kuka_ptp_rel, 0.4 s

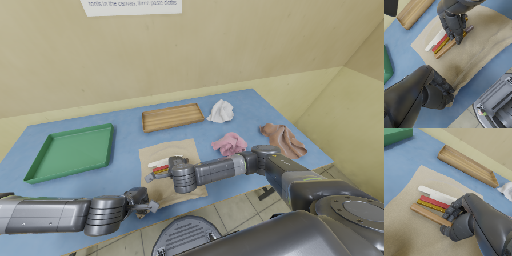R joints 46 26 -85 123 9 -94 99, 345 -6 18, 2 19 -98, 99 -12 0, 14, tips 15 30 125, 21 59 126, 4 59 126, -13 58 122, -27 57 110. L joints 72 45 -113 143 31 -79 97, 230 115 25, -29 0 -96, -94 20 28, 0, tips 14 -39 125, 22 -50 126, 4 -46 125, -13 -47 122, -28 -49 109. Torso joints 311. Base. Camera 82 -21 600, 64 -19 -74, -27 -96 1

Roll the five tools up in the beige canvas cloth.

R: PTP_REL {A1 0.06, A2 0.10, A3 0.08, A4 0.09, A5 0.11, A6 0.00, A7 -0.06}
R: GRIP(0.0)
R: SET_thumb({thumb_x 1.7, thumb_y 22.0, thumb_z -7.8})
R: SET_index({index_x -1.1, index_y -13.3, index_z -3.9})
R: SET_middle({middle_x 0.0, middle_y -6.5, middle_z -2.2})
R: SET_ring({ring_x 0.7, ring_y -2.6, ring_z -1.3})
